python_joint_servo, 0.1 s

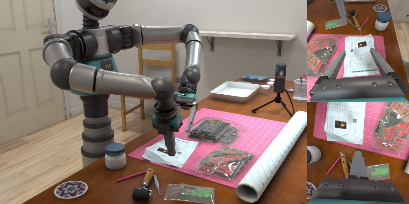R joints 84 43 -94 77 -78 75 -68, 475 -166 75, -5 27 -96, 99 16 0, 0. L joints 95 44 -123 109 126 -16 129, 396 -6 85, 13 -75 -65, -99 -17 0, 80. Torso joints 173. Camera 984 -991 549, -54 78 -31, 83 56 -3
right.servo_j([1.461, 0.744, -1.640, 1.343, -1.354, 1.301, -1.182])
right.gripper.move(0.000)
left.servo_j([1.651, 0.774, -2.148, 1.905, 2.191, -0.287, 2.248])
left.gripper.move(0.080)
torso.move(0.173)

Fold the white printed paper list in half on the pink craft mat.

right.servo_j([1.462, 0.745, -1.639, 1.343, -1.353, 1.302, -1.183])
left.servo_j([1.511, 0.752, -2.073, 1.839, 2.196, -0.262, 2.166])
